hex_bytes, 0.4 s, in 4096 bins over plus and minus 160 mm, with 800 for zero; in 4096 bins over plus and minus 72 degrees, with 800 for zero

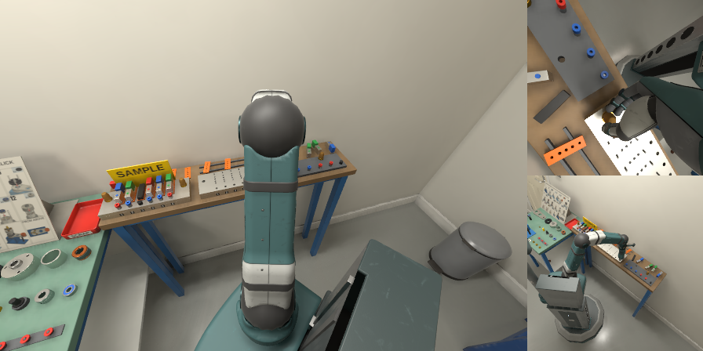R 15 541 627, -33 80 50, 43 60 -67, 21, tips 14 30 124, 24 64 126, 6 68 125. Base. Head -53 44. Camera 600, 0 69 72, 100 0 0

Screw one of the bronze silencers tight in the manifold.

8008008008008008009B87E36C88308128D0817802896815800800800800800
